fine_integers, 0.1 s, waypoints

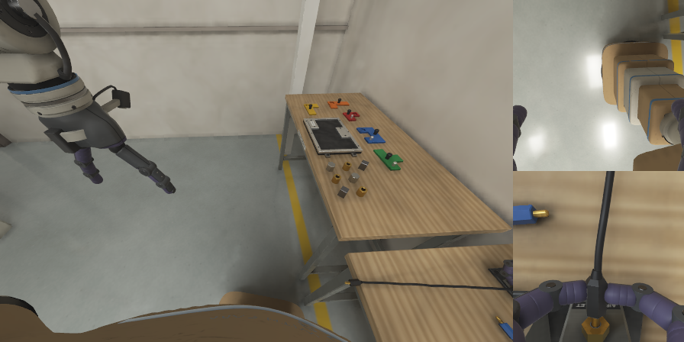R 284 -659 898, -1 2 -100, 98 17 0, 10, tips 0 -15 130, 0 11 129. L 258 273 1207, 0 0 -100, 0 -100 0, 126, tips 0 75 146, 0 -74 147. Base. Camera 95 11 1453, 68 11 -73, 15 -99 0
28364,-65908,89824,-20061,-23934,-182,950,0,-1500,13044,0,1111,12866,25792,27300,120693,-31397,-13,-14,12610,0,7456,14602,0,-7401,14657,0,0,0

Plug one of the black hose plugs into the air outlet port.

28445,-66443,89876,-20061,-23941,-199,55,0,530,11561,0,-1550,10926,25827,27206,120707,-31418,-7,32,12610,0,7456,14602,0,-7401,14657,35,4,2
